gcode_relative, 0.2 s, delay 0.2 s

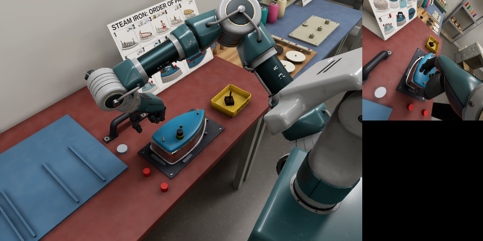R 488 -80 135, 0 1 -100, -17 -98 -1, 44, tips 15 17 124, 24 76 125, 6 76 125, -10 40 66, -22 39 60. Base. Camera 113 308 707, 38 -57 -72, -83 -56 0

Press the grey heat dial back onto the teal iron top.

G91 G1 X9.2 Y4.6 Z-1.1 A0.3 B-0.2 C7.8 S43.7
